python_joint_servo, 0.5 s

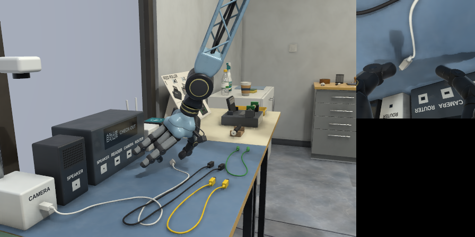R joints 14 45 -9 110 -21 1 -40, 733 -292 43, 35 -25 -90, 73 68 10, 66, tips 0 -45 170, 30 125 157, 0 45 174, -30 123 158. Torso joints 505. Camera 603 678 382, 11 -97 -21, -99 -11 -1
arm.servo_j([0.252, 0.782, -0.153, 1.919, -0.370, 0.022, -0.700])
arm.gripper.move(0.066)
arm.move_thumb(0.000, -0.045, 0.170)
arm.move_index(0.030, 0.125, 0.157)
arm.move_middle(0.000, 0.045, 0.174)
arm.move_ring(-0.030, 0.123, 0.158)
torso.move(0.505)

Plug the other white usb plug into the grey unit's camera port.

arm.servo_j([0.562, 0.760, 0.202, 1.888, -0.494, 0.150, -0.905])
arm.gripper.move(0.101)
arm.move_thumb(0.000, -0.064, 0.175)
arm.move_index(0.030, 0.125, 0.156)
arm.move_middle(0.000, 0.061, 0.178)
arm.move_ring(-0.030, 0.125, 0.157)
